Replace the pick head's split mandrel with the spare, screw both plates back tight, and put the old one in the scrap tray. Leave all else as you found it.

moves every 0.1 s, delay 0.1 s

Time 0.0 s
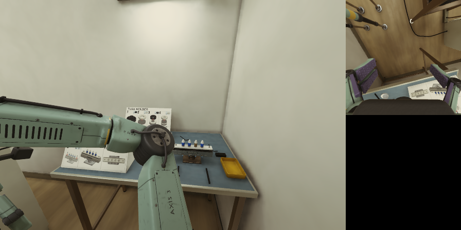C518 R413568289496600509407493536120e489542322 E514518

hold
B503502500
B510508500
B521516500
B532524500
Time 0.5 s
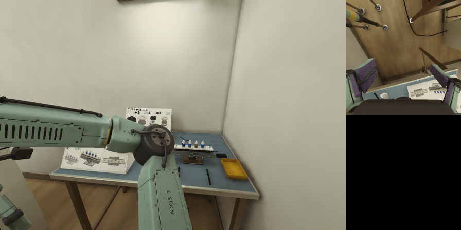C518 R413567289496600509407493536120e490542321 E514518

B540530500
B546534500
B550538500
B552539500
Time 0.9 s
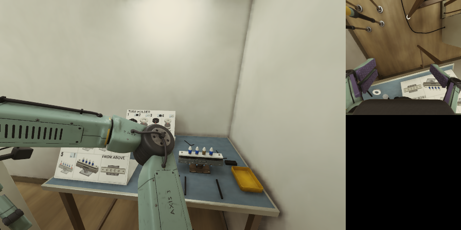C518 R413567289496600509407493536120e491542319 E514518

B551539499
B549537499
B544533500
B537528500
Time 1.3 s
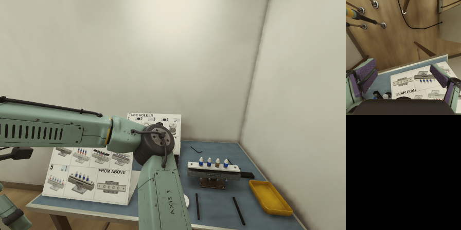C518 R413568289496600508407494536120e491542319 E514518

B528521500
B518513500
hold
hold
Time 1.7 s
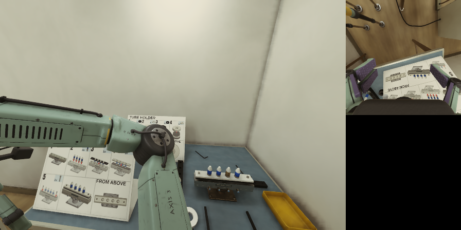C518 R413568289496600508407494536120e490542321 E514518

hold
hold
hold
hold
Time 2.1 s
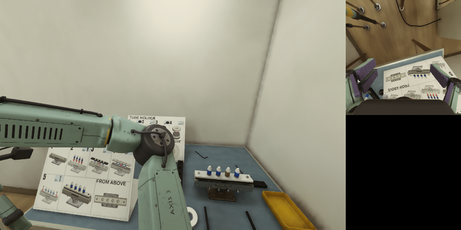C518 R413568289496600509407493536120e490542322 E514518

hold
E498502
E481516
E452540
E421565
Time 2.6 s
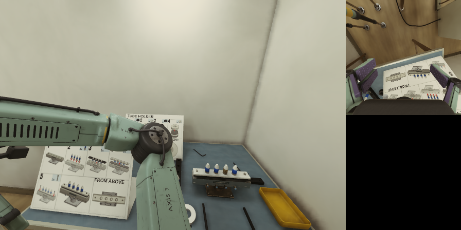C520 R411567286496600508406493533120e486541321 E512520

E403581
E403581
E426562
hold
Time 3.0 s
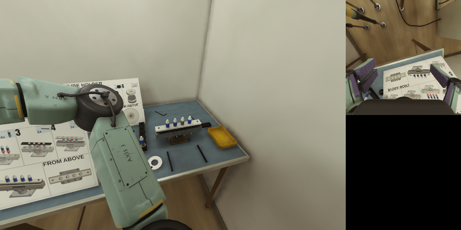C538 R396560251493600506400493496120e453534311 E490538

hold
hold
hold
hold
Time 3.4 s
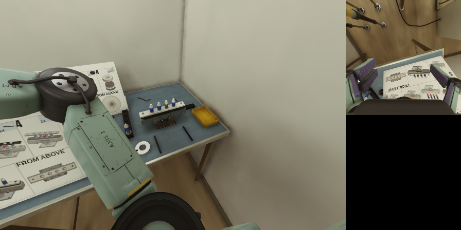C543 R394558241493600506401493486120e445533307 E484543

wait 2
R502500504500503500500
R505501508499507500500
R510502516499515501500
R515502524498524501460
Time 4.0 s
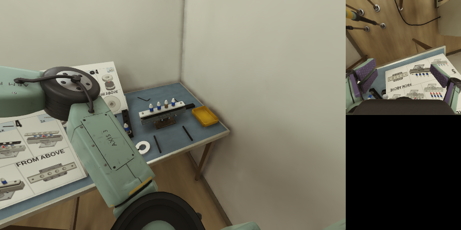C543 R396559243493600505400493493120e446533308 E484543

R520502533497535501460e538494523
R524503539496544501460e548492525
R527504543496551502460e555492524
R527504543496552502460e557492519
